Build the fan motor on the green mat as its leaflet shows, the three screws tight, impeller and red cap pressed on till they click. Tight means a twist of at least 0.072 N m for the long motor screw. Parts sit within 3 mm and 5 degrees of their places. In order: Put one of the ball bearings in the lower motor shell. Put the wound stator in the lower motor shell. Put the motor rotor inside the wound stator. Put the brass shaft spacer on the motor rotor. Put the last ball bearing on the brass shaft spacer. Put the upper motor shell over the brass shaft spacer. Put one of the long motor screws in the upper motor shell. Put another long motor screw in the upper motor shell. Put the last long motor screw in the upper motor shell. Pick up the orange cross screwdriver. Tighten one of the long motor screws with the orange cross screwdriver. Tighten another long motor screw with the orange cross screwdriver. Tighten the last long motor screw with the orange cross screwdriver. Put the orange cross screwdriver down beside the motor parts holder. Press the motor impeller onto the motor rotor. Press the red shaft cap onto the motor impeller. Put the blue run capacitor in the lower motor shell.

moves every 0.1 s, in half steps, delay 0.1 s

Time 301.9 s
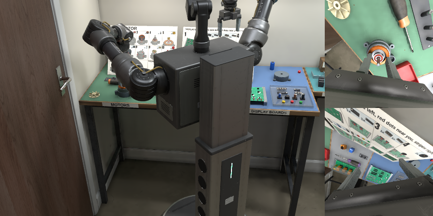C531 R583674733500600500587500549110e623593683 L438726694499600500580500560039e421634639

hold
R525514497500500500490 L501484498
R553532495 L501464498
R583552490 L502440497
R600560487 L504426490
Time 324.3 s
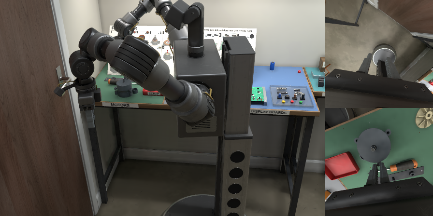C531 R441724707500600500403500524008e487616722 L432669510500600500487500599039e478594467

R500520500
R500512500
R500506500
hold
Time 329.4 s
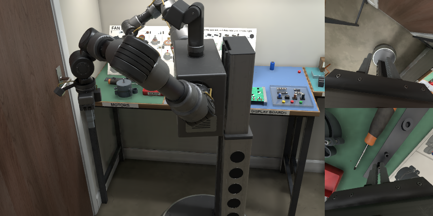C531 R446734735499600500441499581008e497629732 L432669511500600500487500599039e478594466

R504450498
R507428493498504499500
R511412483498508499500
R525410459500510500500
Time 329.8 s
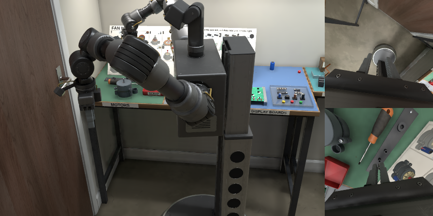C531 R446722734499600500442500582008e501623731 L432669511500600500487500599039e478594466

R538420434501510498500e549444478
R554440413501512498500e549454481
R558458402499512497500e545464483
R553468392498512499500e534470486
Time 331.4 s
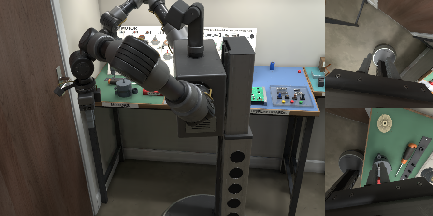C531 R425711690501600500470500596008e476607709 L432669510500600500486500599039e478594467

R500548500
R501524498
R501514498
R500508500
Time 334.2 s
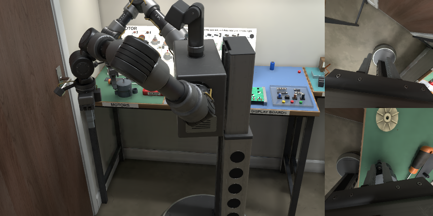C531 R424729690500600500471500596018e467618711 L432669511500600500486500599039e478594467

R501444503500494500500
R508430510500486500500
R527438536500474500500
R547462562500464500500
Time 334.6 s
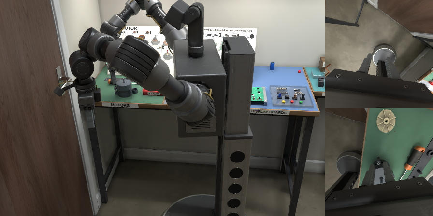C531 R425719691500600500467500595024e472613711 L432669510500600500487500599039e478594467

R562492583500458500500
R565510589500456500500
R568520591502456501500
R566520590503456499500
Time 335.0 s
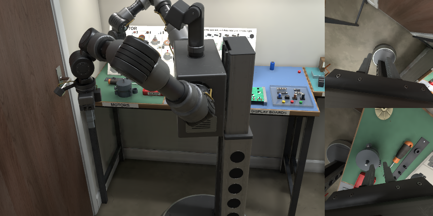C531 R435715705500600499444501583024e487612720 L432669511500600500487500599039e478594467

R569520590503456499500
R566522588503456499500
R563528581502458501500
R553534570500462500500e543518517
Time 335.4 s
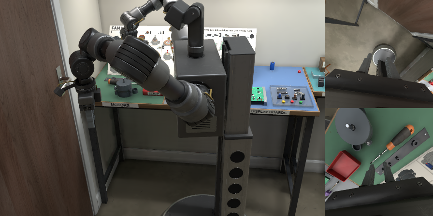C531 R449720723499600500421500562024e502618728 L432669510500600500486500599039e478594467

R534534544501476498500
R513528520503490499500
R501518503
R500508500
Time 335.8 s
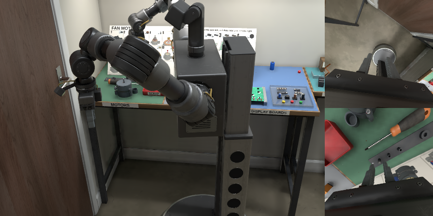C531 R456726733499600500412500547024e508621731 L433669511500600500486500599039e478594467

hold
hold
hold
hold
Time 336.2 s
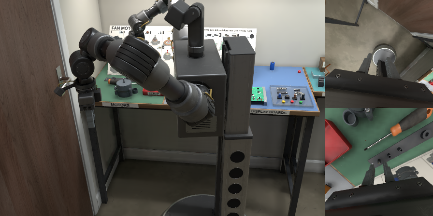C531 R456727733499600500412499547024e508622731 L432669511500600500487500599039e478594467

R501516498
R503532499498500499500
R503538499
R499530502
R497520501
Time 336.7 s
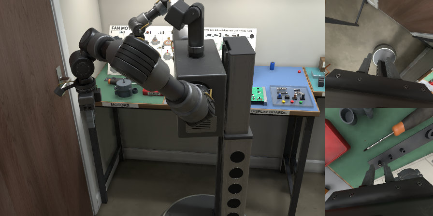C531 R457732733500600499412500547024e507625733 L432669511500600500487500599039e478594467

R498512499
hold
hold
R500500500
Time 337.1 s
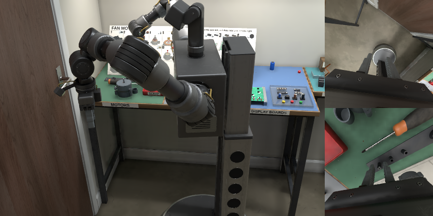C531 R456735733500600499412500547024e506628734 L432669511500600500487500599039e478594467

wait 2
R500500500501500498482
hold
R500500500500500500500
hold
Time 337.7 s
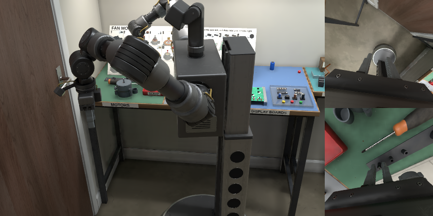C531 R456735733501600500412501547011e505628733 L432669511500600500486500599039e478594467

hold
hold
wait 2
R500488500
R500474500
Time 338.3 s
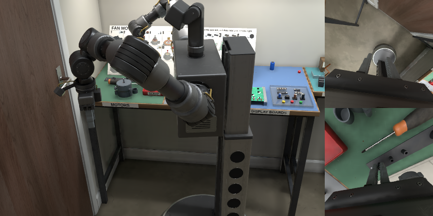C531 R456735733500600500412500547008e506628734 L432669511500600500487500599039e478594467

R500460500
R498450499500498500500
R483432494500486500500
R463420487500472500500
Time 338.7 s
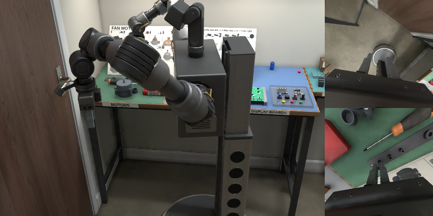C531 R456728733500600500411500546008e507623732 L432669511500600500487500599039e478594467

R429428477500462500500
R402446468501458498500e413456454
R388466461501456498500e394464447
R386470456500454500500e397470441
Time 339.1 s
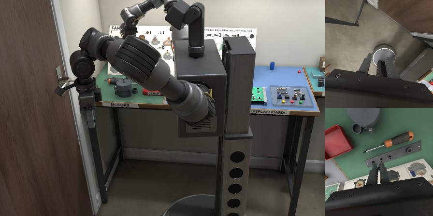C531 R444715729500600500403500525008e498614725 L433669510500600500486500599039e478594467

R396466443499454502500e413474439
R412458429499454502500e430472438
R456454412499456502500e472476462
R502454402499456502500e511480490
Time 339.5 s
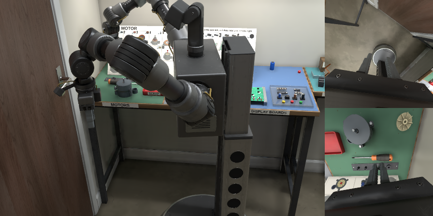C531 R423708718501600500400501494008e480608713 L432669511500600500487500599039e478594467

R550458404499456502500e546480512
R578464412499456502500e560476513
R594476417500454500500e564476511
R594494420500456500500
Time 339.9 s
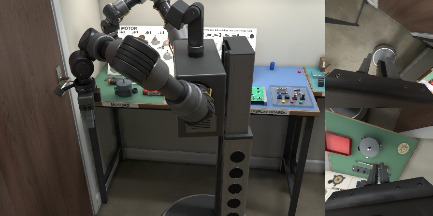C531 R429700699500600500407500464008e486603712 L432669511500600500487500599039e478594467

R584534429498456499500
R566574447498456499500
R538600472499462497500
R514600490498470499500
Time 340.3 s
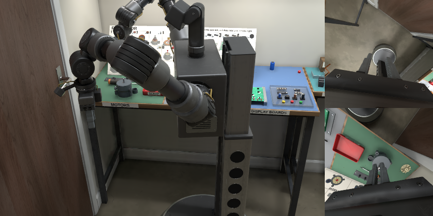C531 R445705685499600500422500437008e491603714 L433669510500600500486500599039e478594467

R503574499498484499500
R502540501
R502516501
R501510498
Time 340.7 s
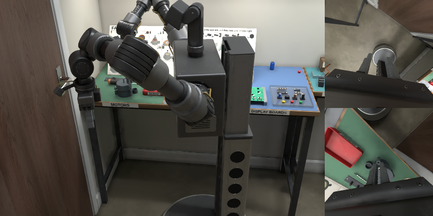C531 R447720684500600500431500427008e483611717 L432669511500600500487500599039e478594467

R500508500
hold
hold
R502500501
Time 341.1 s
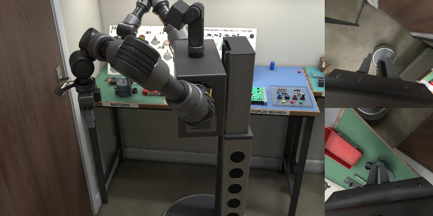C531 R447722684500600500431500427008e482612717 L432669511500600500487500599039e478594467

hold
hold
hold
R498504503
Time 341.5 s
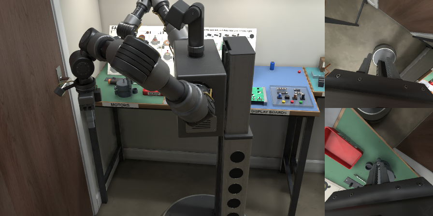C531 R447722684500600500431500428008e482612717 L432669511500600500487500599039e478594467

R497510505
R498518503
R499522502
R500524500
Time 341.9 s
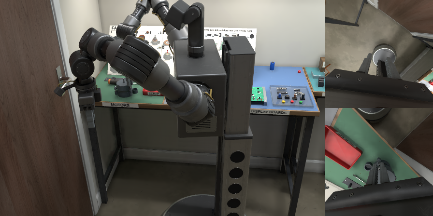C531 R447724685500600500431500428008e481613718 L432669511500600500487500599039e478594467

R500522500
R502518501
R502512501
hold
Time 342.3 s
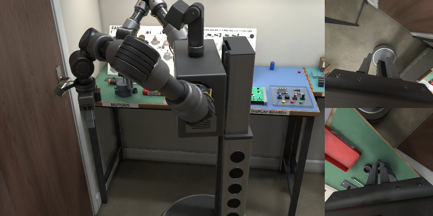C531 R447728685500600500431500428008e478616718 L432669511500600500487500599039e478594467

hold
hold
R500500500500500500510
hold
hold
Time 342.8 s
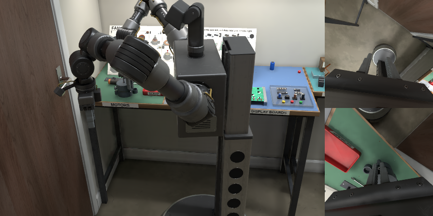C531 R447729685500600500431500428010e478617718 L432669510500600500487500599039e478594467

hold
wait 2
R501482498500500500528
R500462500
R495434504
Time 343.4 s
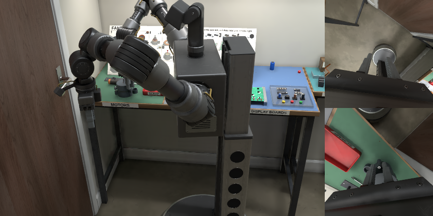C531 R447727685500600500431500428028e479616718 L432669511500600500487500599039e478594467

R488420516
R465438549
R445474581500496500500
R430506602500482500500
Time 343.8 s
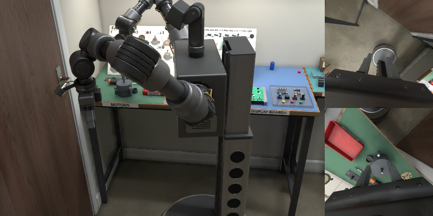C531 R443714691500600500431499427046e487609718 L433669510500600500486500599039e478594467

R428520606501464498500
R429524607503452499500
R430524605502446501500
R435528598501444503500
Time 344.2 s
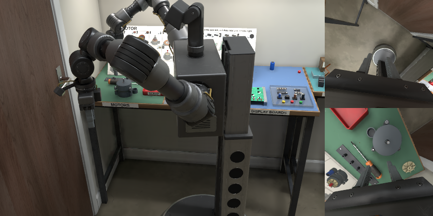C531 R429717712501600499451500413046e483613718 L432669511500600500487500599039e478594467

R440534590501446503500
R457536558502466501500
R479534527502486501500
R492522505
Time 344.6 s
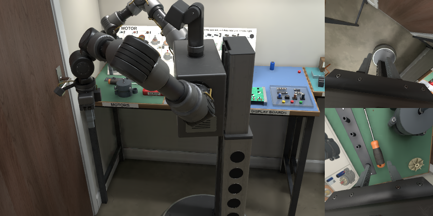C531 R419724727501600499478499402046e473619716 L432669511500600500487500599039e478594467

R500510500
hold
R500502500
hold
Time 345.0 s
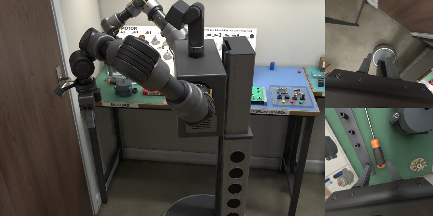C531 R418726727500600500478500402046e472621717 L433669510500600500487500599039e478594467

hold
hold
R498514496500496500500
R494530494500494500500
R493548496500494500500
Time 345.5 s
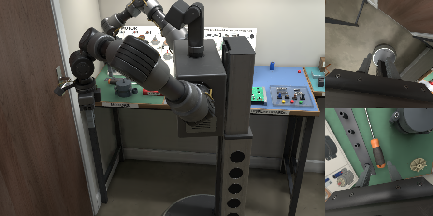C531 R418726726500600500479500402046e471621716 L433669510500600500487500599039e478594467

R494556499500496500500
R498554499
R500542500502498501500
R501528498
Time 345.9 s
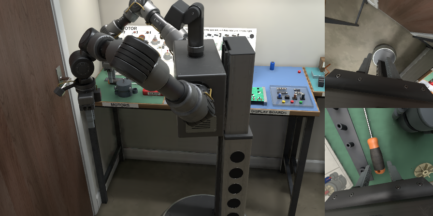C531 R417737726500600500482500402046e467627717 L432669511500600500487500599039e478594467

R500518500
hold
hold
hold
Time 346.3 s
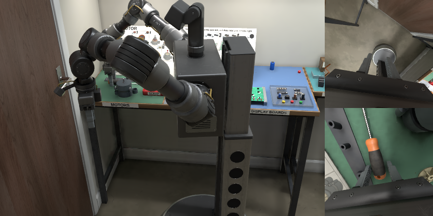C531 R417741726500600500483500401046e466630717 L432669510500600500487500599039e478594467

hold
R501500498500500500460
R500500500500500500460
R500500500500500500460
R500500500500500500460
